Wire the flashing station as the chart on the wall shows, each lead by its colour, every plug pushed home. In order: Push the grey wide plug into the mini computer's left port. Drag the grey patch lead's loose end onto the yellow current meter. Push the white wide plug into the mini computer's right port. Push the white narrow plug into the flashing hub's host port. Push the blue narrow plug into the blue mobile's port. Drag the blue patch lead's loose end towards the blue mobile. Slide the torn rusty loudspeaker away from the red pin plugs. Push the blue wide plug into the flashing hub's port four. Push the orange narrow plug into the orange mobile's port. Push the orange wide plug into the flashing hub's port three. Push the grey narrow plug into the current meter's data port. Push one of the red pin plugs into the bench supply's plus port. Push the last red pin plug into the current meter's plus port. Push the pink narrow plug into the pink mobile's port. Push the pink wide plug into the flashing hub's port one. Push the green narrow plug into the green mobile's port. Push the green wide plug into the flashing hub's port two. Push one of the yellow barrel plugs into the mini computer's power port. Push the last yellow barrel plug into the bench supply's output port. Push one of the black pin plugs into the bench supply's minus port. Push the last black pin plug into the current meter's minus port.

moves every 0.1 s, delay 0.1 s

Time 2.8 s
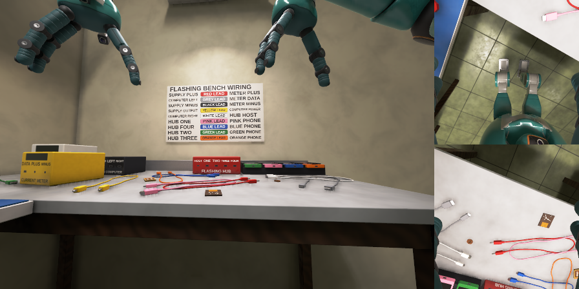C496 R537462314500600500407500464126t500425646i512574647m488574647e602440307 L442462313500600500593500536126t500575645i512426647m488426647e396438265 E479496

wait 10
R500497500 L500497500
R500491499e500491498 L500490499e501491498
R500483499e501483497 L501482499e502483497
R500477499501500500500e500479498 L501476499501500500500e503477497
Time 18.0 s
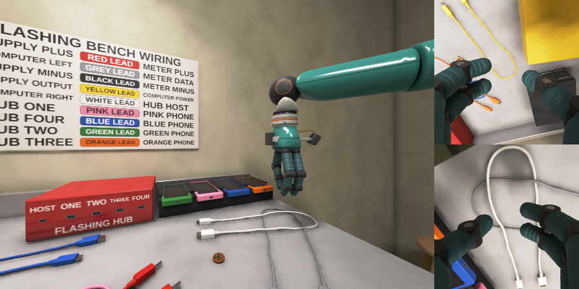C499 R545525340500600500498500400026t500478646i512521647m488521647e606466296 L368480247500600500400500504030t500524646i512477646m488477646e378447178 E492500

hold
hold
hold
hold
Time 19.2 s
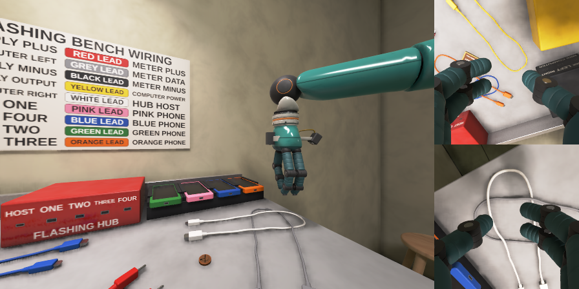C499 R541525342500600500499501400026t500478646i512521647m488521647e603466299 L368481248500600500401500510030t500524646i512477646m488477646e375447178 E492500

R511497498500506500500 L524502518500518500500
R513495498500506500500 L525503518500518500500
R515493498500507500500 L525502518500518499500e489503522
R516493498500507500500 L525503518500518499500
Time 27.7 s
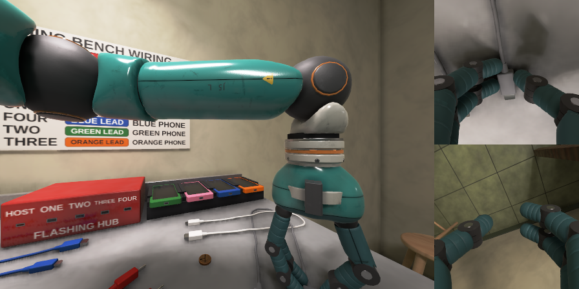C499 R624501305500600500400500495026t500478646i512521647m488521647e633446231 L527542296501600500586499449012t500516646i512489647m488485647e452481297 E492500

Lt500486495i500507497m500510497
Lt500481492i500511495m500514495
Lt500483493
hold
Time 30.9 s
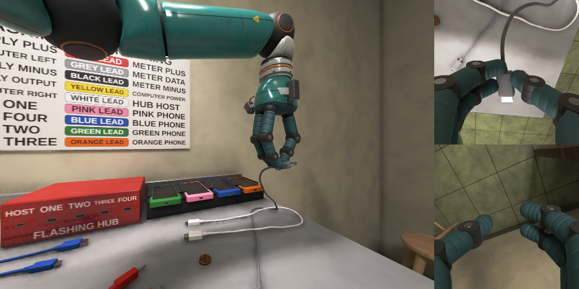C499 R624501305500600500400500495026t500478646i512521647m488521647e633446231 L527506320504600497587498549007t500512645i512491645m488485647e457461295 E492500

L500489513499482500500
L500488514499482500500
L499488516499482499500
L499488516499483499500
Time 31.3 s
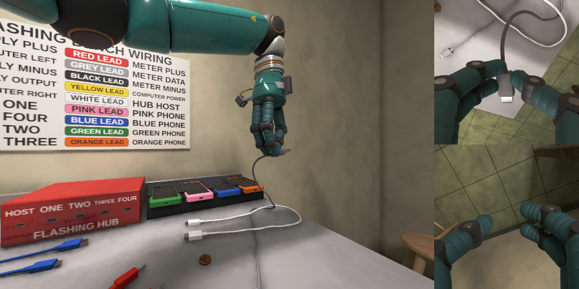C499 R624501305500600500400500495026t500478646i512521647m488521647e633446231 L527500327506600496568499573007t500512645i512491645m488485647e460457294 E492500

L499488513499485499500
L500491509499489500500
L499495506500493500500
L499497503500496500500
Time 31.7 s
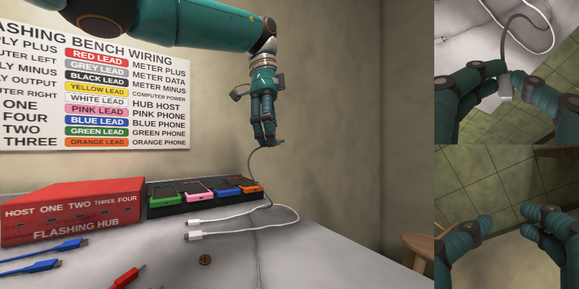C499 R624501305500600500400500495026t500478646i512521647m488521647e633446231 L527497331507600495555500584007t500512645i512491645m488485647e463455293 E492500

hold
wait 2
Rt500498501i500503501m500503501
Rt500485504i500515504m500515504
Rt500467504i500534504m500534504
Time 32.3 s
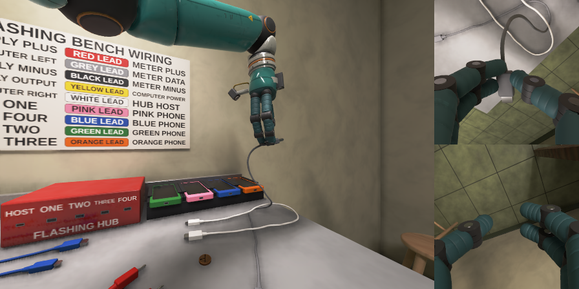C499 R624501305500600500400500495027t500477646i512521647m488521647e633446231 L526496332507600496553500585007t500512645i512491645m488485647e463454292 E492500

Rt500458501i500541501m500541501
Rt500463497i500538496m500538496
Ri500525495m500525495
Rt500486496
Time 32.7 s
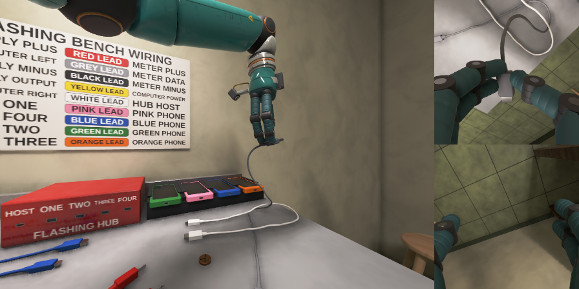C499 R624501305500600500400500495107t500437649i512561650m488561650e633446231 L526496332507600496553500585007t500512645i512491645m488485647e463455292 E492500

hold
Rt500496498
Rt500508500i500492500m500492500
Rt500513500i500488500m500488500
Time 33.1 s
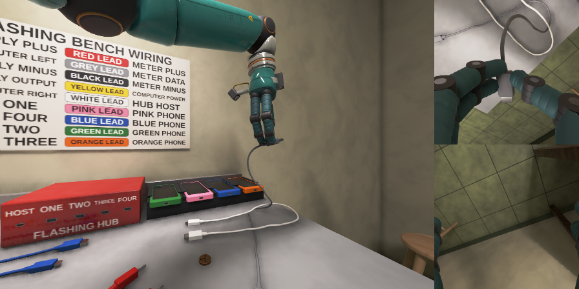C499 R624501305500600500400500495126t500424646i512574647m488574647e633446231 L526496332507600496553500585007t500512645i512491645m488485647e463455292 E492500

Rt500512500i500489500m500489500
Rt500509499i500490499m500490499
Rt500507499i500490499m500490499
Rt500506500i500489500m500489500
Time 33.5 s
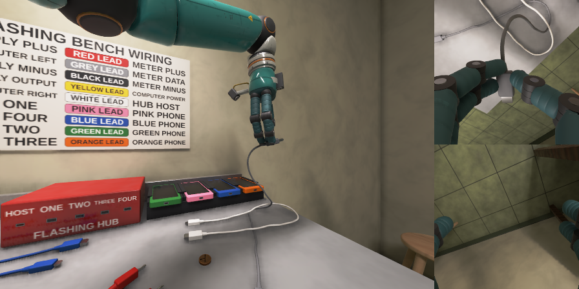C499 R624501305500600500400500495106t500438646i512561647m488561647e633446231 L526496332507600496553500585007t500512645i512491645m488485647e463455292 E492500

Rt500506500i500488500m500488500
Rt500507500i500488497m500488497
Rt500508500i500488493m500488493
Rt500508500i500487487m500487487
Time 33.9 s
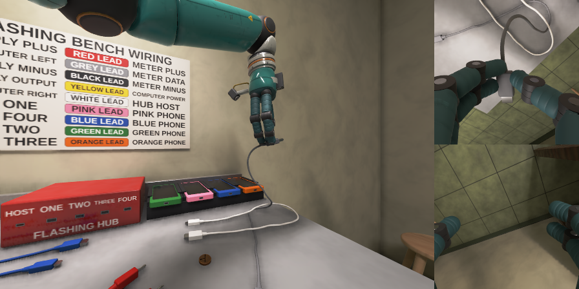C499 R624501305500600500400500495084t500445646i512547646m488547646e633446231 L526496332507600496553500585007t500512645i512491645m488485647e463455292 E492500

Rt500508498i500488487m500488487
Rt500509495i500489491m500489491
Rt500509491i500490495m500490495
Rt500510488i500491499m500491499
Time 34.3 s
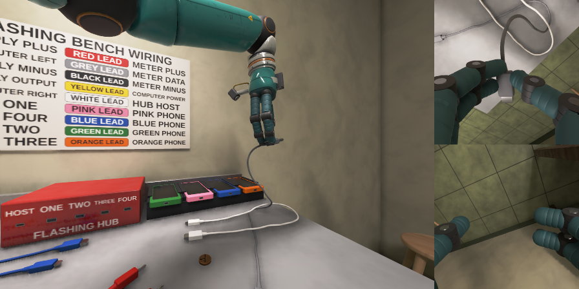C499 R624501305500600500400500495058t500456644i512531632m488531632e633446231 L526496332507600496553500585007t500512645i512491645m488485647e463455292 E492500

Rt500511488i500494499m500494499
Rt500510492i500495500m500495500
Rt500508497i500495500m500495500
Rt500506499
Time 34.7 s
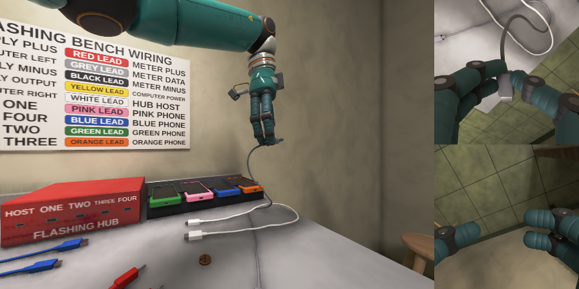C499 R624501305500600500400500495036t500469630i512522631m488522631e633446231 L526496332507600496553500585007t500512645i512491645m488485647e463455292 E492500

Rt500505500
Rt500507500
Rt500505500
Rt500505500
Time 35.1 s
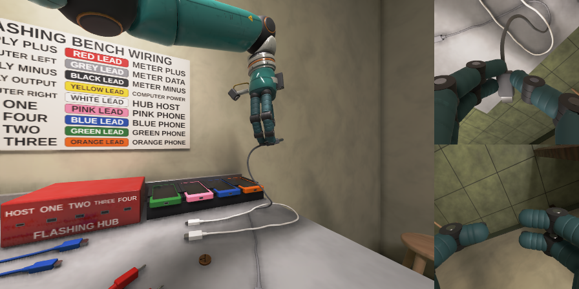C499 R624501305500600500400500495025t500476630i512518631m488518631e633446231 L526496332507600496553500585007t500512645i512491645m488485647e463455292 E492500

Rt500501499i500498499m500498499
Rt500502500i500499500m500499500
Rt500501500
Ri500501500m500501500
hold
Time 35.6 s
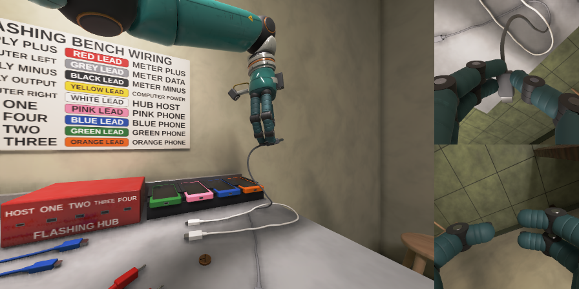C499 R624501305500600500400500495020t500481629i512518630m488518630e633446231 L526496332507600496553500585007t500512645i512491645m488485647e463455292 E492500

hold
L500497501500498499500
L500493502500495498500
L498487503500490496500
L496483504499486495500
L495480505499484494500
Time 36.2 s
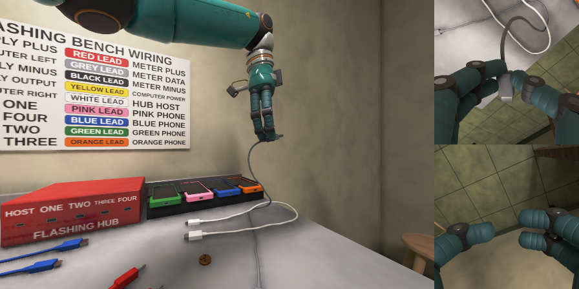C499 R624501305500600500400500495020t500481629i512518630m488518630e633446231 L526493333511599496546498589007t500512645i512491645m488485647e461453293 E492500

L495478505499482494500
L496478505499482494500
L496479506499483494500
L496479506499483494500
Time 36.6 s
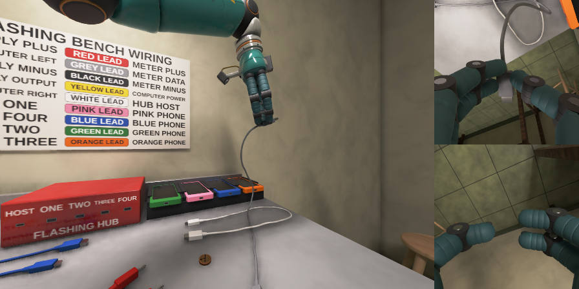C499 R624501305500600500400500495020t500481629i512518630m488518630e633446231 L524484335520598499521497598007t500512645i512491645m488485647e456450293 E492500

L496478505499483494500
L497480504500483494500
L497481504500483494500
L496480504499483494500
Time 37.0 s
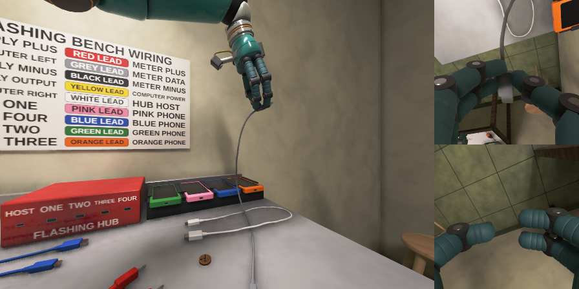C499 R624501305500600500400500495020t500481629i512518630m488518630e633446231 L523475337529596504495497600007t500512645i512491645m488485647e451446292 E492500

L497478504500483493500
L497476502501483493500
L496476500502484493500
L497474498504484493500
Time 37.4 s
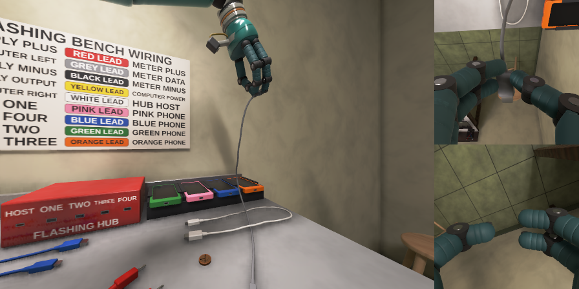C499 R624501305500600500400500495020t500481629i512518630m488518630e633446231 L522463339537592515466499594007t500512645i512491645m488485647e444441291 E492500

L498471497505484492500
L498470496505484492500
L498471496505484493500
L499470497506484493500
